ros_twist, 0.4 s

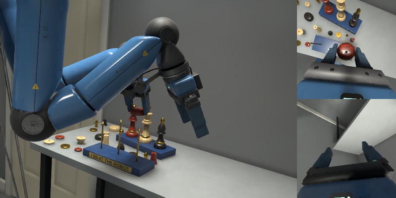R 375 -357 281, 41 -20 -89, 49 87 3, 94. L 501 6 220, 43 19 -88, 41 -91 0, 55. Base. Camera -172 -805 467, 65 74 -19, 76 -64 10

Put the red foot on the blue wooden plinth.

right_twist: {linear: {x: 0.000, y: 0.000, z: 0.000}, angular: {x: 0.00, y: 0.00, z: 0.00}}
right_gripper: {position: 0.094}
left_twist: {linear: {x: 0.000, y: 0.000, z: 0.000}, angular: {x: 0.00, y: 0.00, z: 0.00}}
left_gripper: {position: 0.045}
cmd_vel: {linear: {x: -0.004, y: 0.047}, angular: {z: -0.232}}
